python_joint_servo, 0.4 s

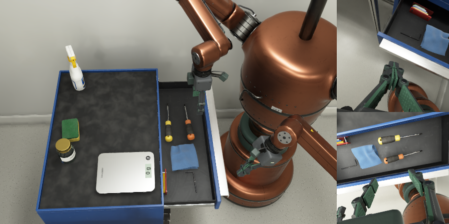R joints 140 76 -109 137 123 -71 116, 438 -184 232, 0 0 -100, -65 -76 0, 83. L joints 60 59 -43 143 67 -92 54, 518 112 131, 35 -24 -90, -57 -82 0, 0. Torso joints 300. Camera 1183 295 1369, -45 -38 -81, -67 74 2
right.servo_j([2.447, 1.329, -1.898, 2.383, 2.145, -1.247, 2.016])
right.gripper.move(0.083)
left.servo_j([1.046, 1.026, -0.751, 2.503, 1.167, -1.599, 0.945])
left.gripper.move(0.000)
torso.move(0.300)

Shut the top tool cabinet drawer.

left.servo_j([0.929, 0.962, -0.886, 2.445, 0.931, -1.524, 0.904])
